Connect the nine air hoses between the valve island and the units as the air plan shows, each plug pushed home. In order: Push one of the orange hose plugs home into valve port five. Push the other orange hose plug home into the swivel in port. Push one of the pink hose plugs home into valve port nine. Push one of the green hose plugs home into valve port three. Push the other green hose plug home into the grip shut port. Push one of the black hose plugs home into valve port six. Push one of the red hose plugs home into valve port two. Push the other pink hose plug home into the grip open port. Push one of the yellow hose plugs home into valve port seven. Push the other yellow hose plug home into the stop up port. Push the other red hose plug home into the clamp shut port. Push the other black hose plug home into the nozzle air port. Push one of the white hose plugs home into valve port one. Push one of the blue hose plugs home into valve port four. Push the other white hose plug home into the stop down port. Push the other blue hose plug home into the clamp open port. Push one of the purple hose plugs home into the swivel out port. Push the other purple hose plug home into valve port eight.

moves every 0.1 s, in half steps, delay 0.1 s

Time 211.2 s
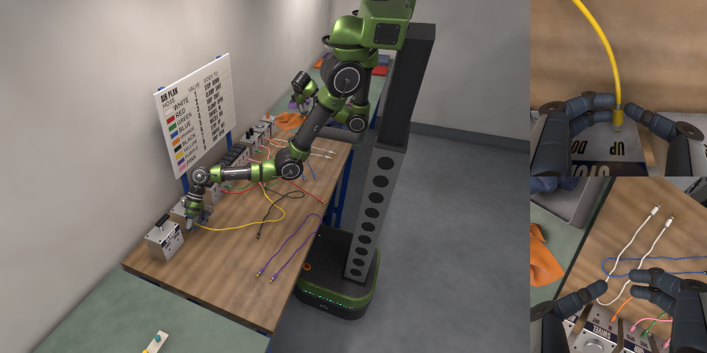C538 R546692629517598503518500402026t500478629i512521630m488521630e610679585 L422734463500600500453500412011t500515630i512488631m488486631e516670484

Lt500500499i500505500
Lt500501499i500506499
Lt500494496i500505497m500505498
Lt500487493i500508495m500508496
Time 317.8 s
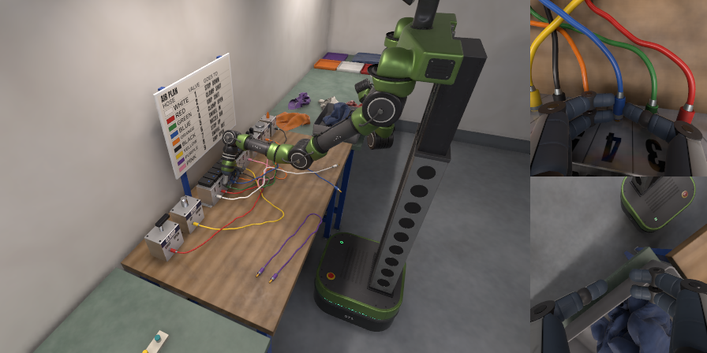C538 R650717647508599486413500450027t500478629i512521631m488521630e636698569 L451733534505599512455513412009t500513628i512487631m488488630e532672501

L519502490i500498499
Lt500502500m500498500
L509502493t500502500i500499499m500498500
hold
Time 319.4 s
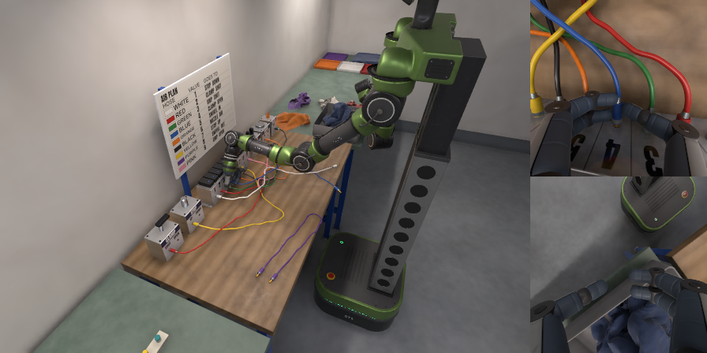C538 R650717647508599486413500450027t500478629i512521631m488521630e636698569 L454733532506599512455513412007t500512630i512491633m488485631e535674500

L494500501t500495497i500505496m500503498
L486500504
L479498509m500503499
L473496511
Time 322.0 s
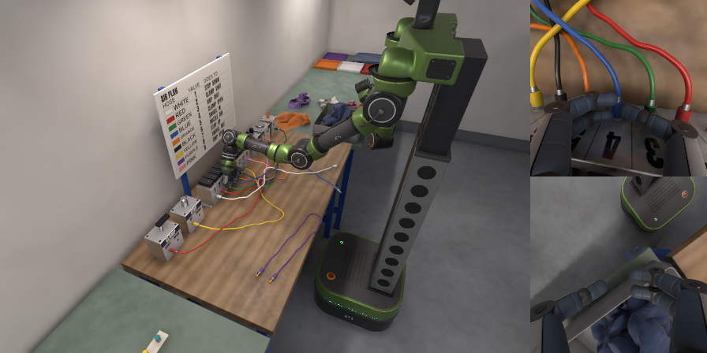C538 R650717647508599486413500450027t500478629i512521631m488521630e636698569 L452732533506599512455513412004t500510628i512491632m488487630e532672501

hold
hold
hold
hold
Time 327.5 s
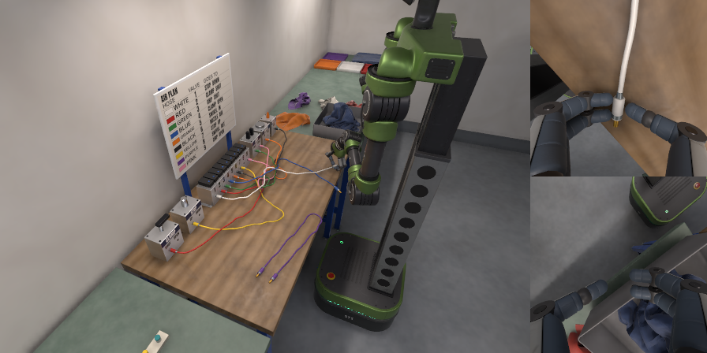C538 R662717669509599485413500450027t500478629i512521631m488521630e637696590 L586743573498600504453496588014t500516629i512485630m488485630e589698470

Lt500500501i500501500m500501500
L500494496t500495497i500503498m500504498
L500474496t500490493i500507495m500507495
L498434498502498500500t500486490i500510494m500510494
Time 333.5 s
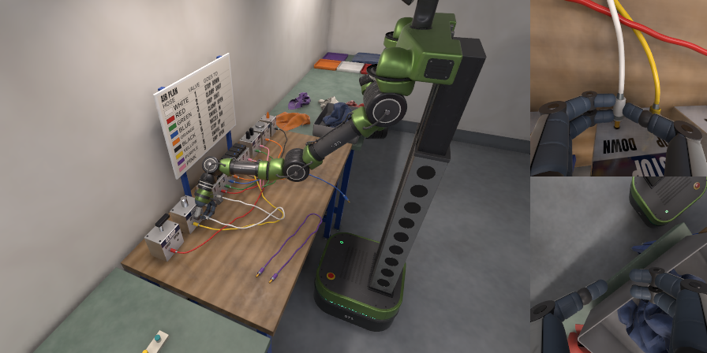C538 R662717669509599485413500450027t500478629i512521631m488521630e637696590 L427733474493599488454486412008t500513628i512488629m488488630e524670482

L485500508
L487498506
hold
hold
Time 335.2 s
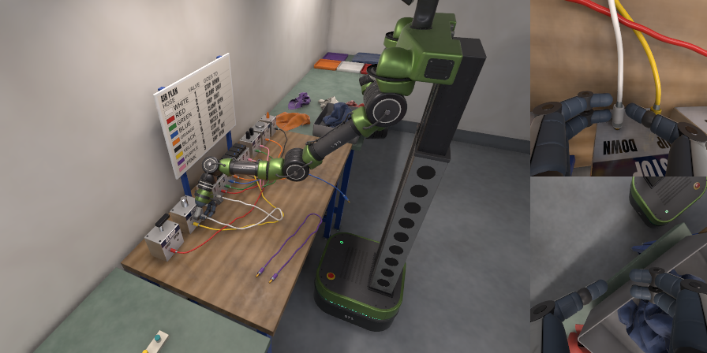C538 R662717669509599485413500450027t500478629i512521631m488521630e637696590 L427733474493599488455486412016t500517629i512484630m488484630e524670482

Lt500496501i500503501m500504501
Li500505500
Lt500496500i500505500m500505500
Lt500497500i500505500m500506500
Lt500500499i500505500m500500499
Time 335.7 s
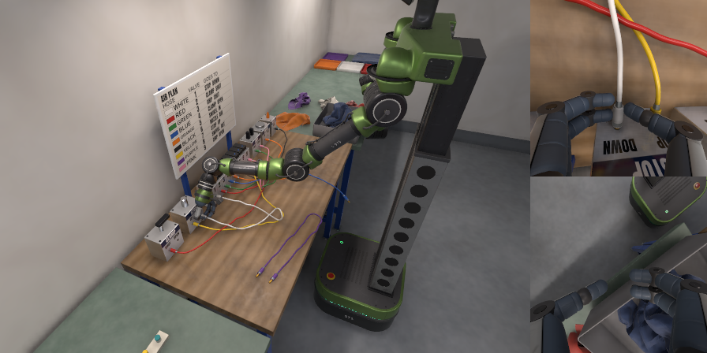C538 R662717669509599485413500450027t500478629i512521631m488521630e637696590 L427733474493599488455486412011t500514630i512487630m488486631e524670482

Li500505500
L502500498i500505500
Li500505500
L498500500i500506500
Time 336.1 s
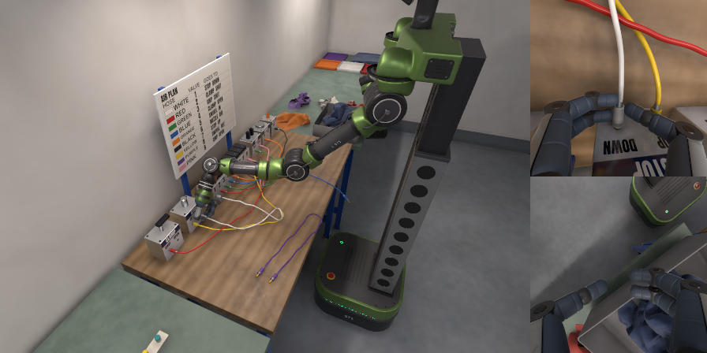C538 R662717669509599485413500450027t500478629i512521631m488521630e637696590 L427733474493599488455486412009t500515630i512492631m488486631e524670482

L492498503
L483496508t500497498i500503498m500502499
L475494511t500491495i500506495m500506497
L471494514t500486491i500510492m500510495
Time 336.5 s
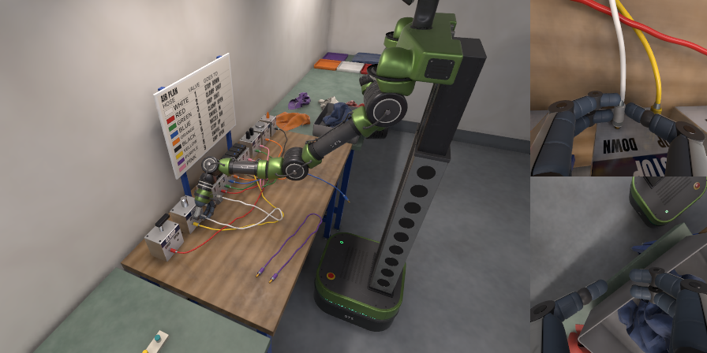C538 R662717669509599485413500450027t500478629i512521631m488521630e637696590 L427733475493599488455486412008t500516629i512494632m488487630e522669482

L471492514t500485491i500512492m500510495
L479494509t500487492m500510495
L494494503
L504494498
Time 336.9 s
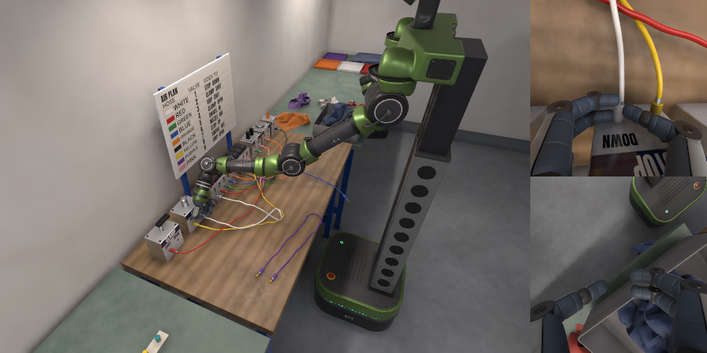C538 R662717669509599485413500450027t500478629i512521631m488521630e637696590 L425733475494599488455486412005t500512628i512493630m488488629e519665483

L506496497
L504496498
hold
hold
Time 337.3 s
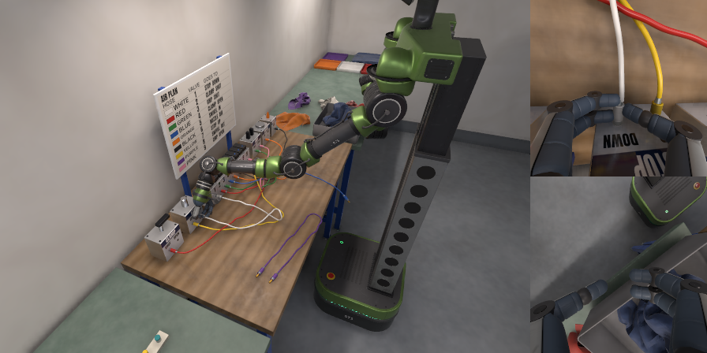C538 R661717669509599485413500450027t500478629i512521631m488521630e637696590 L425733475493599488455486412005t500513628i512494630m488488630e521668483

hold
hold
L502496500t500490493i500509494m500508495
Lt500497497i500500497m500501498
Lt500506501i500490500m500494501
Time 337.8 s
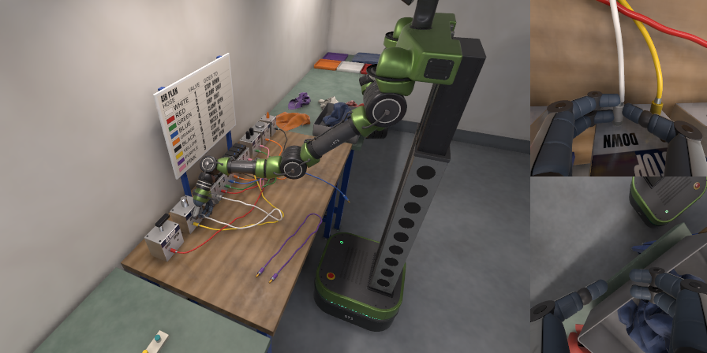C538 R662717669509599485413500450027t500478629i512521631m488521630e637696590 L425733475493599488455486412005t500513628i512494630m488488630e521668483

Lt500509502i500487500m500491501
Lt500510502i500487500m500491501
Lt500506502m500494501
Lt500502500i500496500m500498500
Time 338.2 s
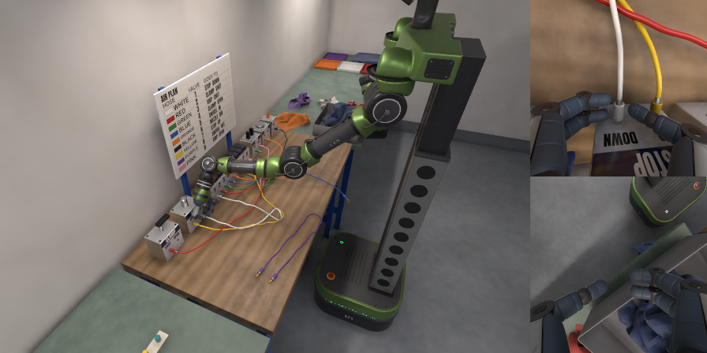C538 R662717669509599485413500450027t500478629i512521631m488521630e637696590 L425733475493599488455486412024t500521629i512481630m488480630e521668483

hold
L504490500
L506476499498498500500
L517454504498492500500
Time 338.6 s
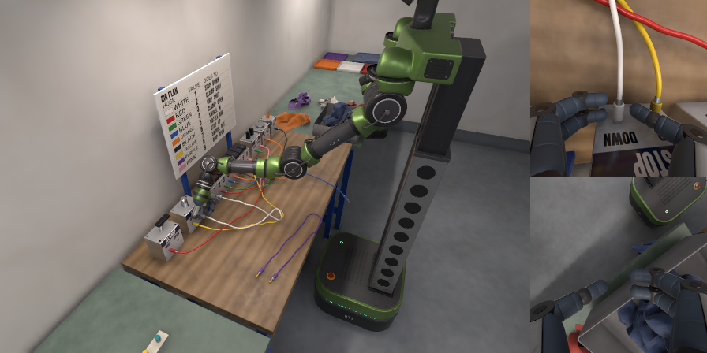C538 R662717669509599485413500450027t500478629i512521631m488521630e637696590 L425732475493599488455486412027t500522629i512479630m488479630e522668483

L534430512498480500500
L561424525500468502500
L597436536502456502500
L626458545509450505500
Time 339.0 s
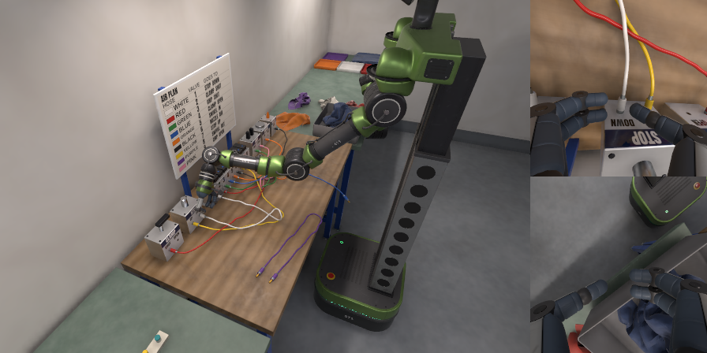C538 R662717669509599485413500450027t500478629i512521631m488521630e637696590 L431722478493599486465485407027t500522629i512479630m488479630e525671484

L645476549514444512500
L647488544523442525500
L638494538531444541500
L631498530543442553500
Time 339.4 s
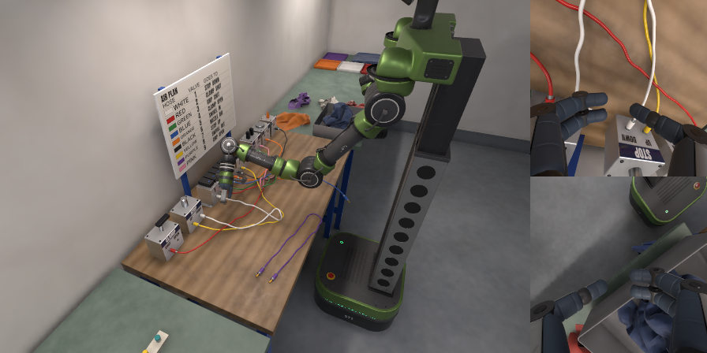C538 R662717669509599485413500450027t500478629i512521631m488521630e637696590 L452718486487599492495491400027t500522629i512479630m488479630e539682485

L632500528554440562500
L644500537568432560500
L661498551583426554500
L673496563591420539500
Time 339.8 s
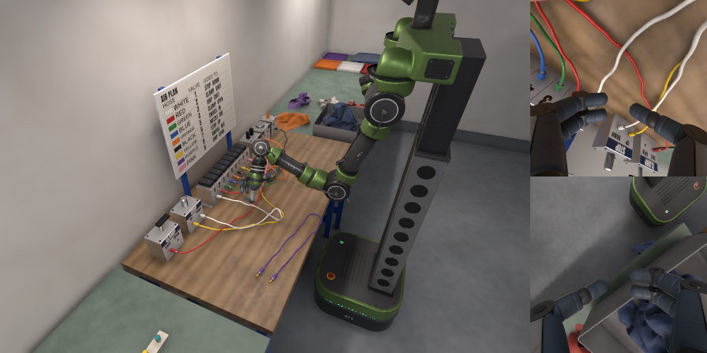C538 R662717669509599485413500450027t500478629i512521631m488521630e637696590 L473718492455589511526525407027t500522629i512479630m488479630e566695478

L680496571595416521500
L678494575595414498500
L674494575590414481500
L666490574584416463500
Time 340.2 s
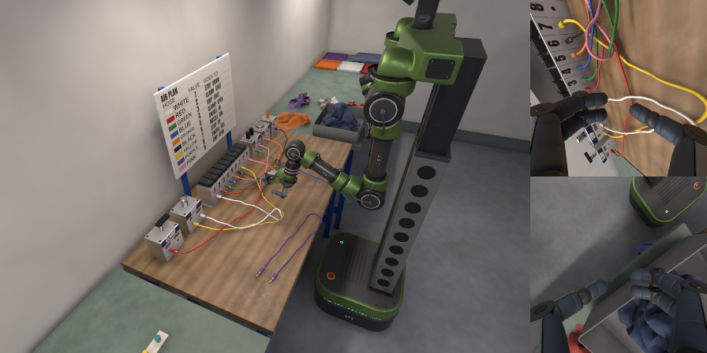C538 R662717669509599485413500450027t500478629i512521631m488521630e637696590 L500717504435572526554567450027t500522629i512479630m488479630e597698468

L656488574575416451500
L648490571563418440500
L645494565550420429500
L641496561537422423500
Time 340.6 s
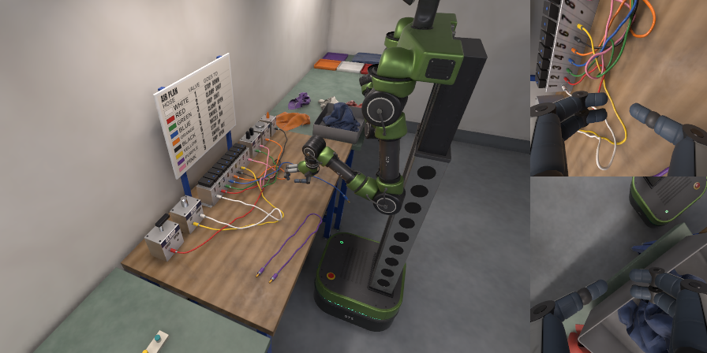C538 R662717669509599485413500450027t500478629i512521631m488521630e637696590 L524715516441576526580559509027t500522629i512479630m488479630e610695458

L634494556522424419500
L628490555510428420500
L621488550499434424500
L617488550494442432500
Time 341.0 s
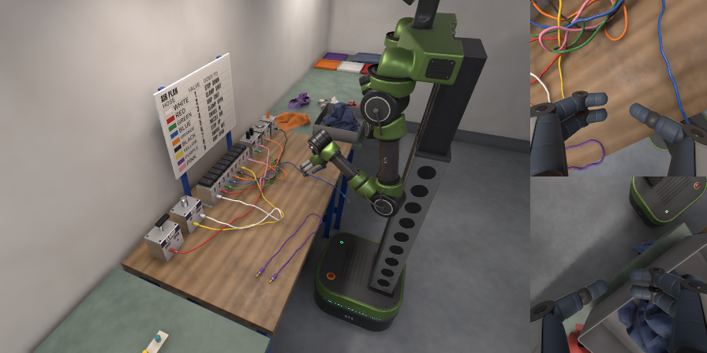C538 R662717669509599485413500450027t500478629i512521631m488521630e637696590 L546714525468593517584521549027t500522629i512479630m488479630e608695455

L615490550493448440500
L609504549492456453500
L596528543491460463500
L572556531491466475500
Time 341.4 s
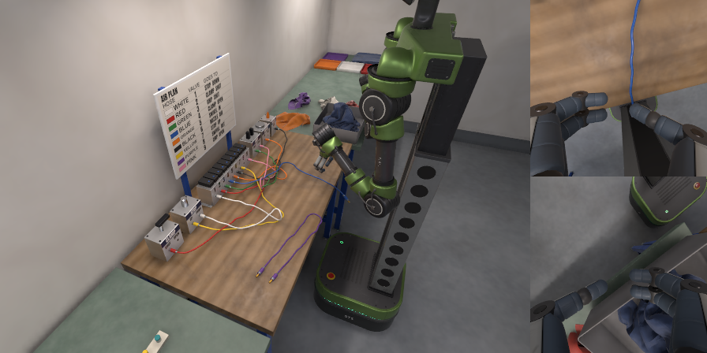C538 R662717669509599485413500450027t500478629i512521631m488521630e637696590 L564714533494600507570500571027t500522629i512479630m488479630e602696455

L544582517490472487500
L523586507491480495500
L510574501496488500500
L506548497
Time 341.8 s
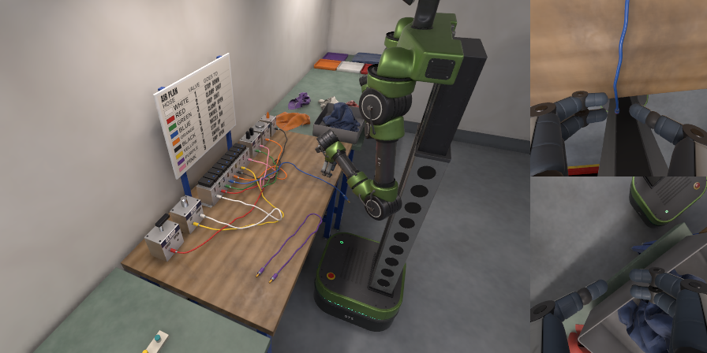C538 R662717669509599485413500450027t500478629i512521631m488521630e637696590 L571725536501600500559499581027t500522629i512479630m488479630e601695450

L502526498
L502510498
hold
hold
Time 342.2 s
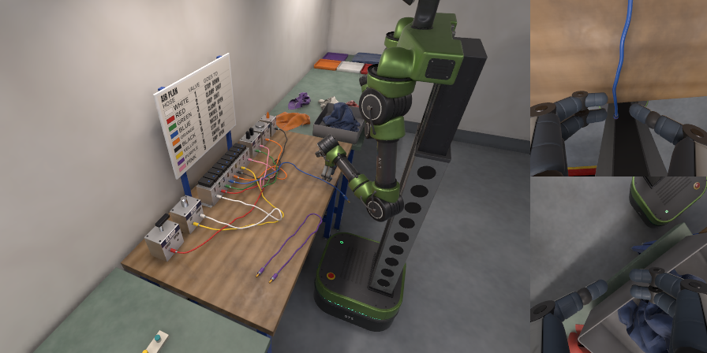C538 R662717669509599485413500450027t500478629i512521631m488521630e637696590 L572730536500600501558499582027t500522629i512479630m488479630e602694448

L501522494505488511500
L501542488511480521500
L502556486513478523500
L501552488510484519500
L501542492507490511500
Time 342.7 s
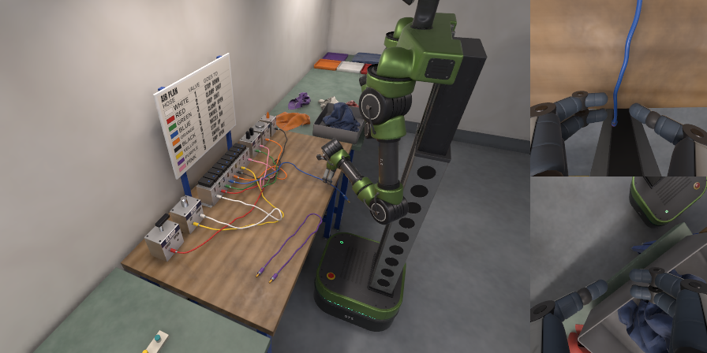C538 R662717669509599485413500450027t500478629i512521631m488521630e637696590 L571735535493600504551500586027t500522629i512479630m488479630e604692441

L500532496
hold
L500510498
hold
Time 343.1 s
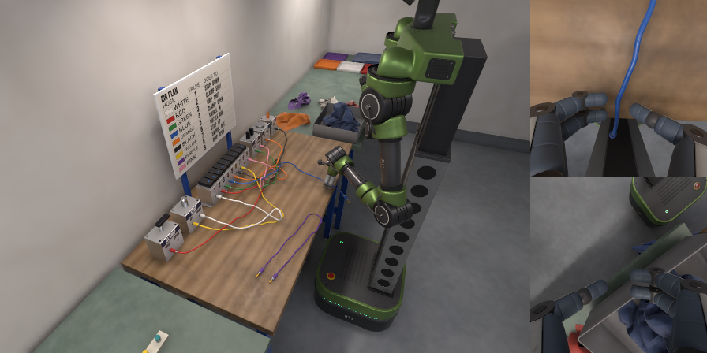C538 R662717669509599485413500450027t500478629i512521631m488521630e637696590 L571741535488599506547500588027t500522629i512479630m488479630e604690436

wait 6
L500500498
hold
hold
L500498498t500495500i500505500m500505500
L500494498
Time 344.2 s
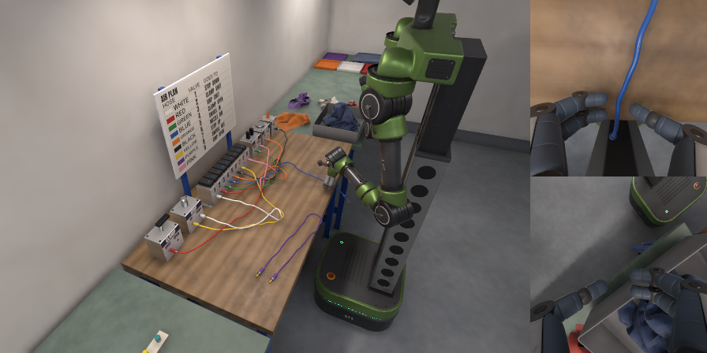C538 R662717669509599485413500450027t500478629i512521631m488521630e637696590 L571742535488599507547500588026t500522629i512479630m488479630e604690436

hold
Lt500495500i500505500m500505500
Lt500495500i500504500m500505500
Li500505500m500505500
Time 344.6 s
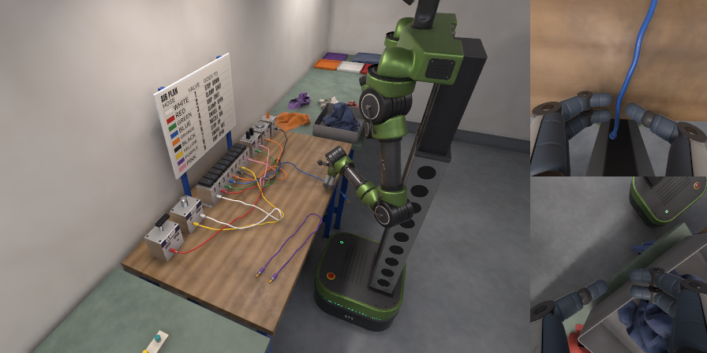C538 R662717669509599485413500450027t500478629i512521631m488521630e637696590 L571741535488599507547500588014t500516629i512484630m488485630e605690436

Lt500495500i500505500m500505500
L500500500t500495500i500505500m500505500
L494498503498500496500i500505500m500505500
L485494508495502493500t500495500i500505500m500505500
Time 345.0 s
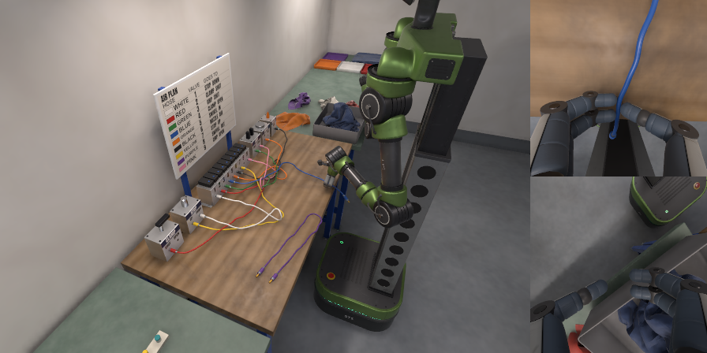C538 R662717669509599485413500450027t500478629i512521631m488521630e637696590 L571741535488599507547500588004t500511629i512490630m488490631e605690436

L468490516492504487500t500495500i500505500m500505500
L455486524489506479500t500499499i500506499m500506499
L445482527487508477500i500502499m500507499
L439482530487510477500t500497498i500502498m500502498
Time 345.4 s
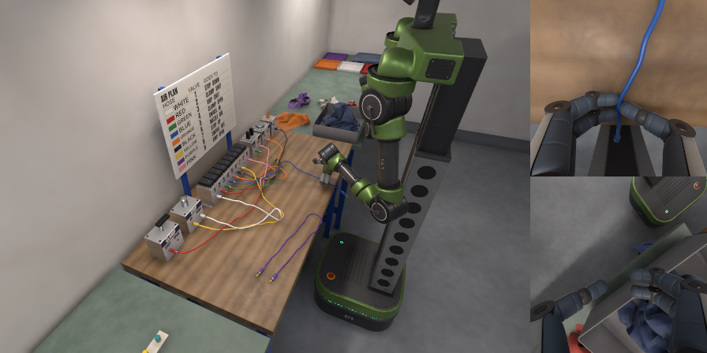C538 R662717669509599485413500450027t500478629i512521631m488521630e637696590 L566740537496600502549500587002t500511631i512492632m488493632e604693444

L437486528490514483500t500493497i500503498m500503498
L437490528493518489500t500491495i500505496m500504496
L439496528495522495500t500490495i500507496m500506496
L439498530498524498500
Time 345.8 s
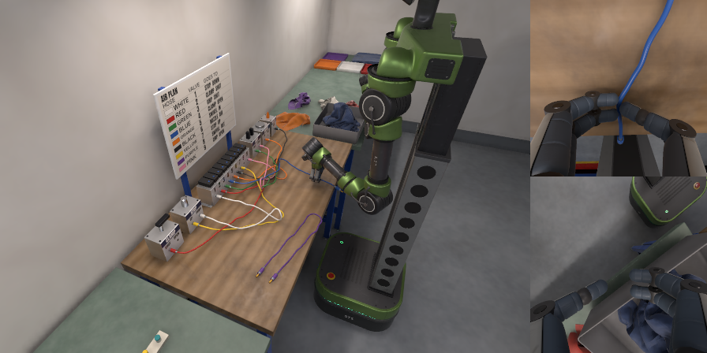C538 R662717669509599485413500450027t500478629i512521631m488521630e637696590 L557738542505600497556500583001t500510630i512491631m488493632e597697460

L439502528500526500500
L437504528500526502500t500492495
L439510526502526504500
L440514523505526505500
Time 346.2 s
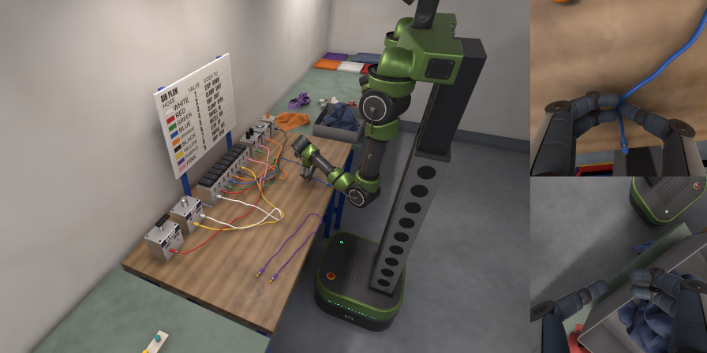C538 R662717669509599485413500450027t500478629i512521631m488521630e637696590 L547738547505600496567500574000t500509630i512492631m488493632e589698471

L442516521507526505500
L444516521507524507500
L454514516507520505500
L465510512505516505500
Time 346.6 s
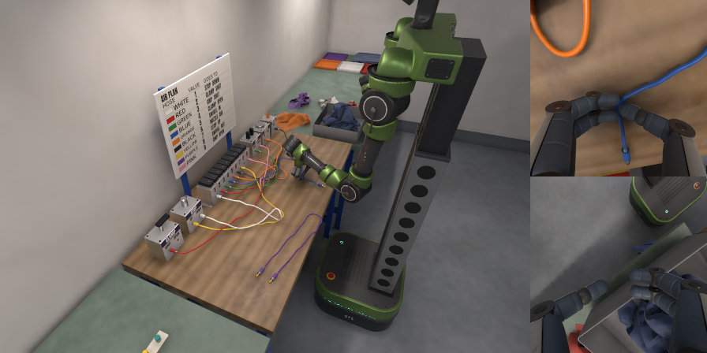C538 R662717669509599485413500450027t500478629i512521631m488521630e637696590 L537741551501600498577500564000t500509630i512492631m488493631e583698477

L479506507
hold
hold
hold
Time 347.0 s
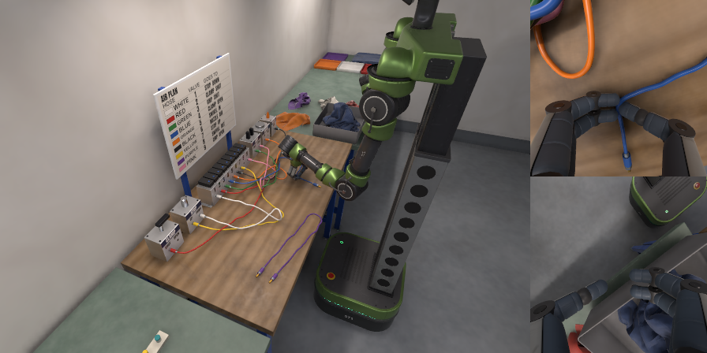C538 R662717669509599485413500450027t500478629i512521631m488521630e637696590 L534742552500600500580500560000t500509630i512492631m488493631e580697480

hold
Lt500494496i500504498m500505497
Lt500502498i500497499m500497499
Lt500510499i500489500m500489499
Lt500513500i500487500m500487500
Lt500512500i500489500m500488500
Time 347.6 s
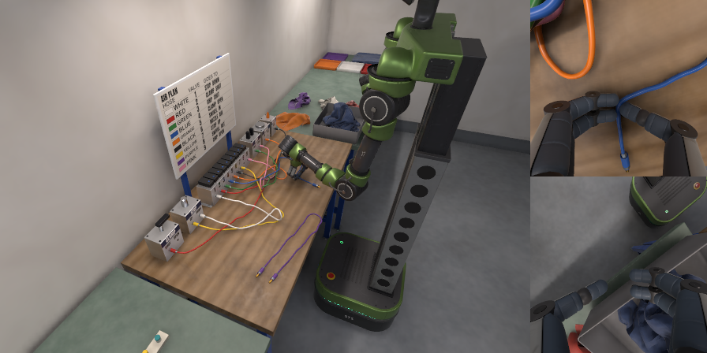C538 R662717669509599485413500450027t500478629i512521631m488521630e637696590 L534742552499600500580501560005t500512629i512490630m488490631e580697480

Lt500509500i500494500m500494500
Lt500506499m500497500
Lm500499500
Lt500501500
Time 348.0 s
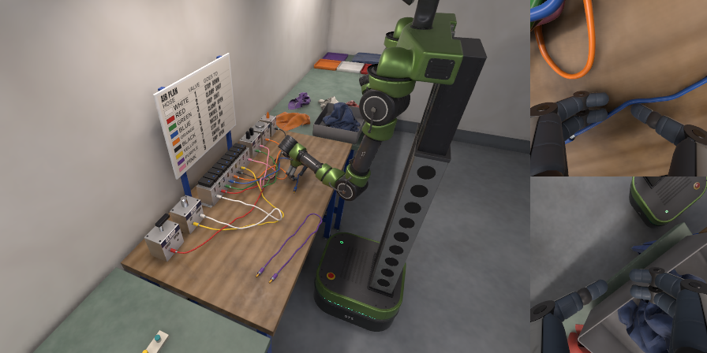C538 R662717669509599485413500450027t500478629i512521631m488521630e637696590 L534742552499600500580501560029t500525629i512479631m488479631e580697480

Lt500499499i500502499m500502499
L505500493t500494498i500504498m500504498
L512498486t500491496i500506497m500506497
L523494475500498500500t500491497i500506498m500506498
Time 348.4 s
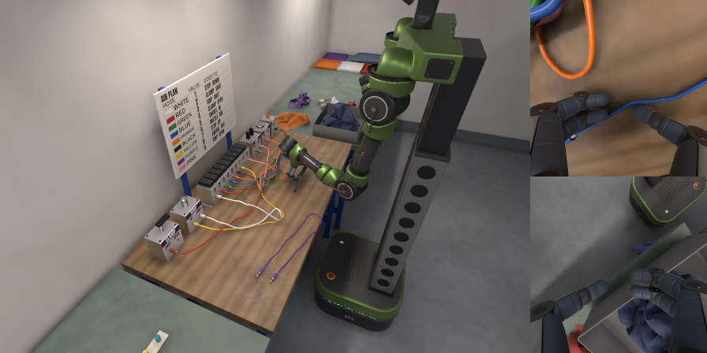C538 R662717669509599485413500450027t500478629i512521631m488521630e637696590 L534742552499600500580501560028t500525628i512481630m488480630e580697480

L536486461500494500500
L543476452500490500500t500498501i500502501m500502501
L544464448500484500500t500500502
L544456450500478498500t500502502
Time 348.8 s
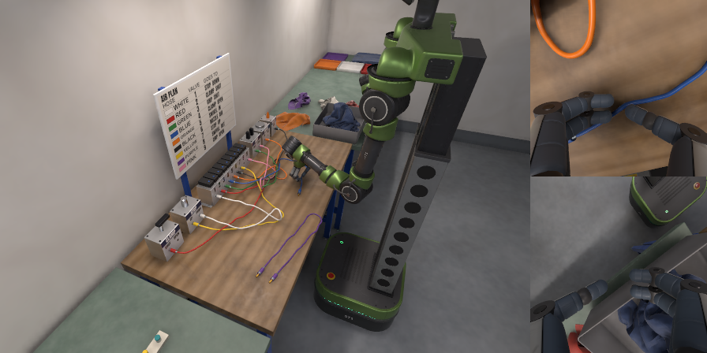C538 R662717669509599485413500450027t500478629i512521631m488521630e637696590 L538740547499600500579501562014t500516626i512486628m488485628e585698475

L549454458502472498500t500506503i500493502m500494502
L548460468502472498500t500505502
L544470479500476500500
L531480486500482500500
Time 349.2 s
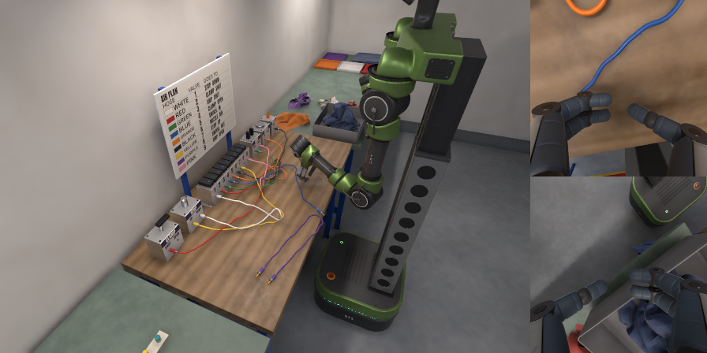C538 R662717669509599485413500450027t500478629i512521631m488521630e637696590 L546734541500600500570500572022t500521629i512482630m488482630e592698468

L519490492m500499500
hold
hold
hold
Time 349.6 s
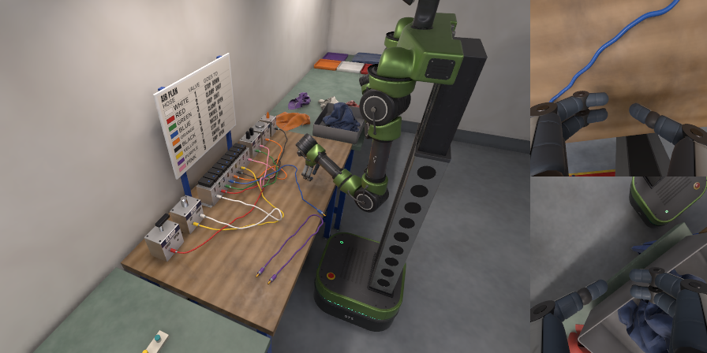C538 R662717669509599485413500450027t500478629i512521631m488521630e637696590 L550731539500600500564500577026t500522629i512479631m488479631e595698464

L504484498502502500500
L511466493502506500500
L536448481504518500500
L561442470504530498500
